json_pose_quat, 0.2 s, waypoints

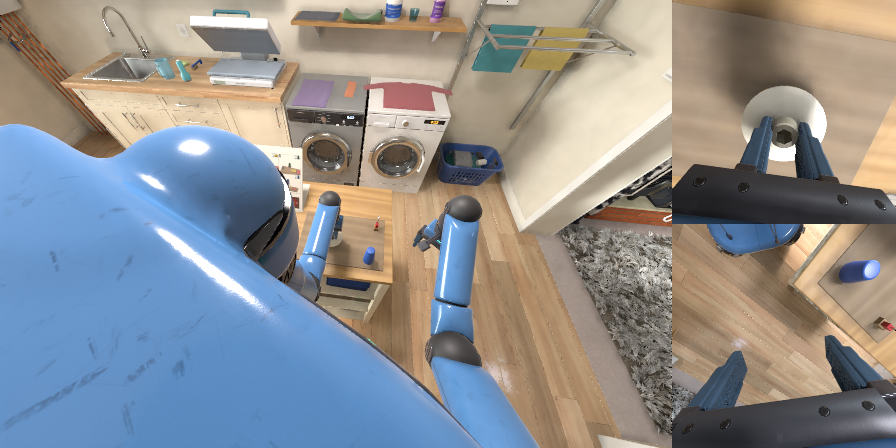R 525 91 238, 0 0 -100, 0 100 0, 94. L 407 442 59, 1 0 -100, -60 80 0, 30. Base. Camera 79 52 886, 38 42 -83, 74 -67 0
{"right": {"position": [0.525, 0.091, 0.238], "rotation": [0.001, 0.000, 1.000, 0.002], "gripper": 0.094}, "left": {"position": [0.407, 0.442, 0.059], "rotation": [0.003, -0.319, 0.948, 0.000], "gripper": 0.030}, "base": [0.000, 0.000, 0.000]}

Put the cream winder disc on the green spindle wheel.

{"right": {"position": [0.525, 0.092, 0.238], "rotation": [0.002, 0.000, 1.000, 0.001]}, "left": {"position": [0.369, 0.476, 0.070], "rotation": [-0.002, -0.325, 0.946, -0.002], "gripper": 0.022}}
